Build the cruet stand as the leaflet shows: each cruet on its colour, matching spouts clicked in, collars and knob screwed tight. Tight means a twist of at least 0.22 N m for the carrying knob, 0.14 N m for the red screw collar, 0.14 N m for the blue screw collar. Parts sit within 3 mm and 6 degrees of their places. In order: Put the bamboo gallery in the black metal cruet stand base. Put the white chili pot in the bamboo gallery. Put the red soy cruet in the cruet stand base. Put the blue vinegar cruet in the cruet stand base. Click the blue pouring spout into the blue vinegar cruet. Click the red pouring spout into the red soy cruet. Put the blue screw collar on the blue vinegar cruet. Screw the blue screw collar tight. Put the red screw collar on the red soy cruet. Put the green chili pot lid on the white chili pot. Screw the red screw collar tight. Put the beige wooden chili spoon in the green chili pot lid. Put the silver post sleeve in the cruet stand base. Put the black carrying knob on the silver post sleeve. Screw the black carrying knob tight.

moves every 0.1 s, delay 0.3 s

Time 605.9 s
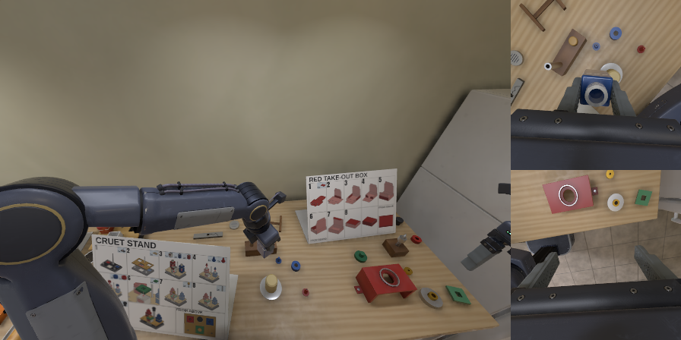C537 R635606302500600500600500502110e579540248 L505633335520596518562502421040e436544282

L451499525501490500500
L450499522501490501500
L449499520501490501500
L449499519501490500500
L447499517501490500500
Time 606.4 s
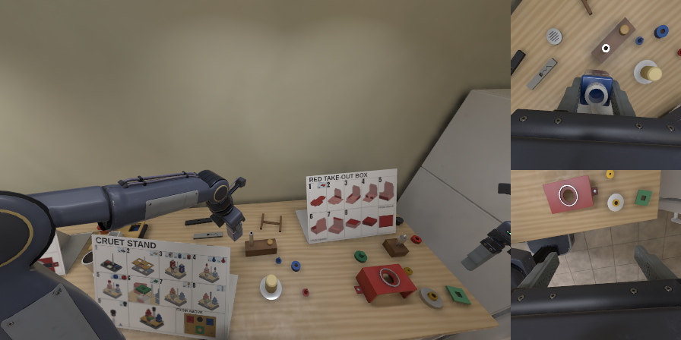C537 R635605302500600500600500502110e579540248 L482633348517596521574502432040e429545278

L446499515501491500500
L446499513500491500500
L445498513500490501500
L444499513501490501500
L446499512501490501500
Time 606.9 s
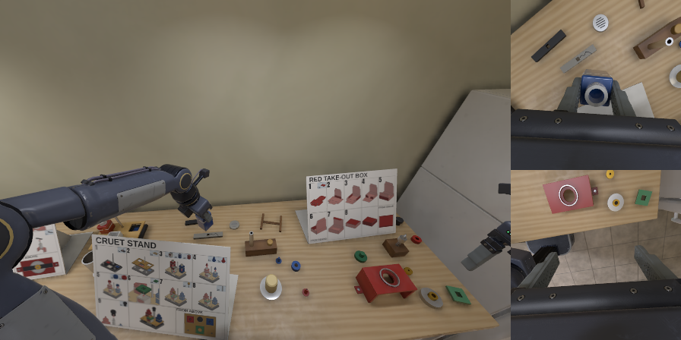C537 R635605302500600500600500502110e579540248 L450633358513596525585502448040e423546274

L445500511501490500500
L445500511501490500500
L446499511501490501500
L447499511501490501500
L446499511501490500500
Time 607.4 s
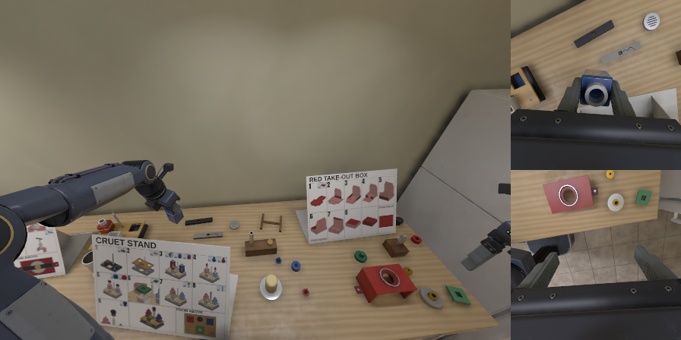C537 R635605302500600500600500502110e579540248 L420633365507596528594503465040e418548276

L445499512500491500500e485515514
L445499512500491501500
L447501511501490501500
L449507510501489501500
L451516510501488501500
